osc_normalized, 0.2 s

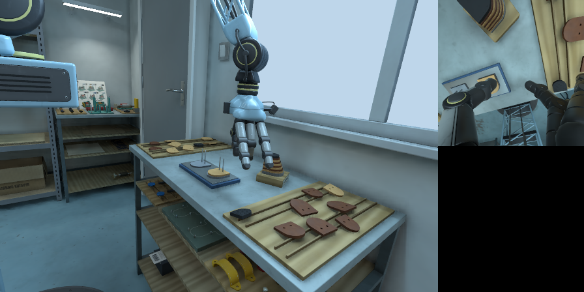R 583 -136 113, 0 0 -100, -36 -93 0, 58, tips 0 -42 176, 30 125 157, 0 40 178, -30 122 159. Base. Camera 134 -631 307, 57 78 -25, 81 -58 7

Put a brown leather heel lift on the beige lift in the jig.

[0.056, -0.201, -0.001, 0.005, -0.002, -0.212, 0.23, 0.000, 0.000, 0.000, 0.000, 0.000, 0.000, 0.000, 0.000, 0.000, 0.000, 0.000, 0.000, 0.000, 0.000, 0.000]
